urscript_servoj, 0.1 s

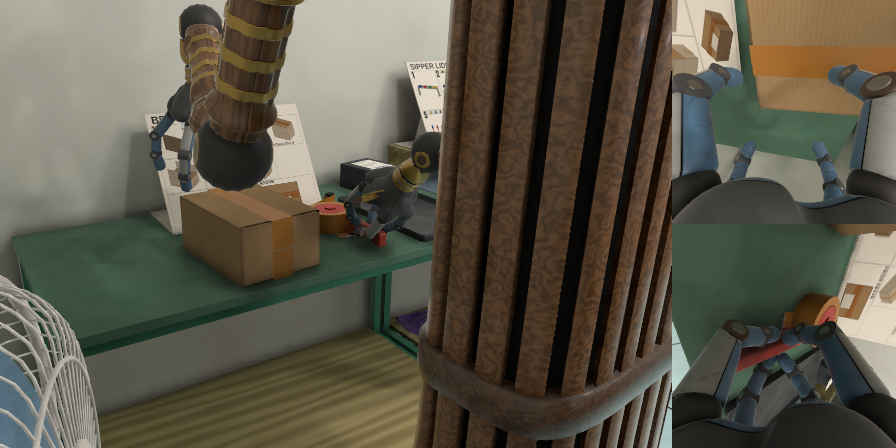R joints -20 -29 9 115 -8 -43 59, 516 -229 848, 70 0 -71, 53 -66 53, 20, tips 0 -21 177, 14 -3 172, -20 18 172, -31 4 178. L joints 3 19 -23 100 5 -110 66, 664 93 995, 14 0 -99, -70 -71 -10, 155, tips 0 89 179, 85 0 179, 0 -85 179, -86 0 179. Torso joints 552. Base. Camera -439 622 1296, 73 -59 -33, -63 -78 1
servoj([-0.3501, -0.5032, 0.1595, 2.0033, -0.1377, -0.7467, 1.0307]) # right
rq_move(229) # right
set_thumb([0.000, -0.021, 0.177]) # right
set_index([0.014, -0.003, 0.172]) # right
set_middle([-0.020, 0.018, 0.172]) # right
set_ring([-0.031, 0.004, 0.178]) # right
servoj([0.0511, 0.3350, -0.3949, 1.7505, 0.0841, -1.9243, 1.1545]) # left
rq_move(53) # left
set_thumb([0.000, 0.089, 0.179]) # left
set_index([0.085, 0.000, 0.179]) # left
set_middle([0.000, -0.085, 0.179]) # left
set_ring([-0.086, 0.000, 0.179]) # left
set_torso([0.552])
set_base([0.000, 0.000, 0.0000])

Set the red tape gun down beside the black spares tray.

servoj([-0.3535, -0.5065, 0.1730, 2.0885, -0.1094, -0.8321, 1.0029]) # right
rq_move(191) # right
set_thumb([0.000, -0.039, 0.178]) # right
set_index([0.036, -0.001, 0.177]) # right
set_middle([-0.010, 0.037, 0.177]) # right
set_ring([-0.045, 0.001, 0.178]) # right
servoj([0.0501, 0.3354, -0.3953, 1.7495, 0.0838, -1.9237, 1.1556]) # left
rq_move(73) # left
set_thumb([0.000, 0.083, 0.179]) # left
set_index([0.073, 0.000, 0.179]) # left
set_middle([0.000, -0.073, 0.179]) # left
set_ring([-0.074, 0.000, 0.179]) # left
set_base([0.000, 0.000, 0.0001])
